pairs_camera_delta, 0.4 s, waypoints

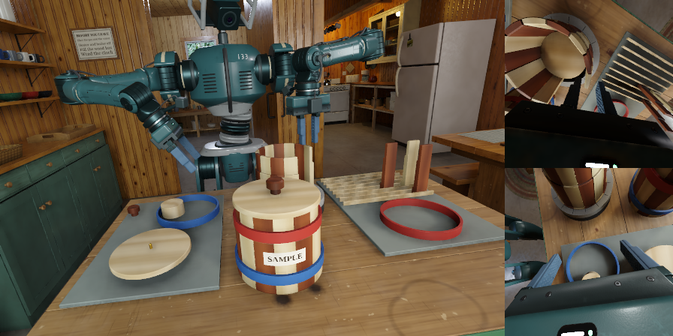R -158 -20 731, 61 73 31, 11 31 -94, 110. L 158 -81 762, 8 95 31, 94 -17 29, 28. Base. Camera 372, -8 -94 -32

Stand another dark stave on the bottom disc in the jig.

R: position x=+0 y=+0 z=+0 | L: position x=+84 y=-19 z=+1 rotation rx=-1.9 ry=-25.7 rz=-8.8 | base forward=+0 left=+0 turn_left=+0.0
